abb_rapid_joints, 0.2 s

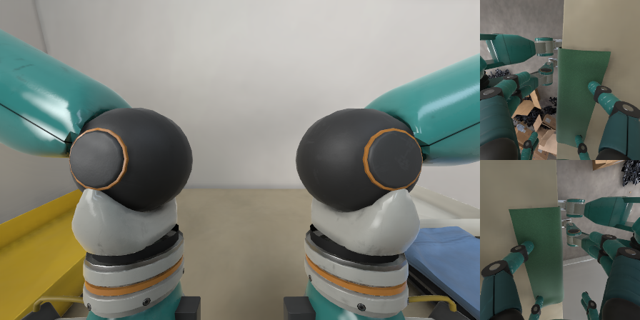R joints 91 45 -96 123 89 -67 -86, 258 -78 30, -26 0 -97, -97 -2 26, 87, tips 0 -51 146, 12 53 147, -12 53 147. L joints 96 43 -102 122 91 -62 -85, 258 71 31, -26 0 -97, 97 -1 -26, 89, tips 0 53 145, 12 -53 146, -12 -53 147. Torso joints 467. Base. Head 0 14. Camera 200 0 287, 97 0 -25, 0 -100 0
T_ROB_R: MoveAbsJ [90.6,44.6,-96.3,122.8,88.6,-67.2,-86.2], vmax, fine, tool0;
T_ROB_R: g_MoveTo 87.0;
T_ROB_R: Set_thumb [0.0,-51.0,146.3];
T_ROB_R: Set_index [11.5,52.9,146.6];
T_ROB_R: Set_middle [-11.5,53.4,146.8];
T_ROB_L: MoveAbsJ [96.2,42.6,-102.0,122.2,90.9,-61.6,-85.1], vmax, fine, tool0;
T_ROB_L: g_MoveTo 89.4;
T_ROB_L: Set_thumb [0.0,53.4,145.3];
T_ROB_L: Set_index [11.5,-53.1,146.3];
T_ROB_L: Set_middle [-11.5,-53.1,146.7];
Set_torso [467.4];
Set_base [0.0,0.0,0.0];
Set_head [0.1,14.3];

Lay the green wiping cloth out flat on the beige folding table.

T_ROB_R: MoveAbsJ [90.7,44.2,-96.2,120.7,89.4,-67.7,-87.9], vmax, fine, tool0;
T_ROB_R: g_MoveTo 93.5;
T_ROB_R: Set_thumb [0.0,-58.0,145.3];
T_ROB_R: Set_index [11.5,53.5,146.4];
T_ROB_R: Set_middle [-11.5,53.7,146.7];
T_ROB_L: MoveAbsJ [95.8,42.6,-101.6,120.0,92.5,-62.0,-87.7], vmax, fine, tool0;
T_ROB_L: g_MoveTo 94.2;
T_ROB_L: Set_thumb [0.0,58.9,145.3];
T_ROB_L: Set_index [11.5,-53.0,146.2];
T_ROB_L: Set_middle [-11.5,-52.9,146.6];
Set_base [0.1,-0.2,0.0];
